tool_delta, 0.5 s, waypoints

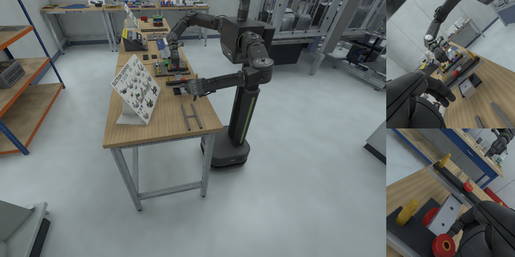R -108 581 1340, 2 100 -2, 23 -2 -97, 15, tips 10 20 105, 14 58 105, 5 38 58, -9 35 52, -18 34 48. L 10 525 848, -8 94 33, 23 34 -91, 52, tips 13 -7 105, 20 -71 106, 6 -72 105, -9 -34 55, -18 -33 50. Base. Camera 1595, 1 67 74, 100 -2 0

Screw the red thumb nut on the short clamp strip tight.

R500500500500500500507t496496500i505504500m500500499r500500500l500500500 L500500500500500500501t500500500i500500500m500500500r500500500l500500500 B500500500
